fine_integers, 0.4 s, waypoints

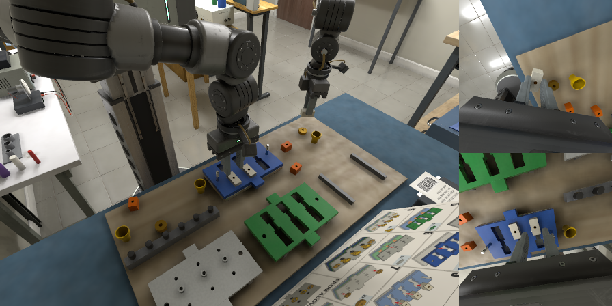R 501 -23 89, 0 0 -100, -16 -99 0, 28. L 474 349 69, 0 -1 -100, 75 -66 1, 19. Camera 799 -312 554, -52 48 -71, 68 73 -1
50089,-2266,8917,-31283,2505,-71,2826,47364,34929,6867,28518,12989,-15,1927

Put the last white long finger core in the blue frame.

46076,-9452,9917,-31144,4297,23,3249,48991,27925,12867,29936,9387,49,26
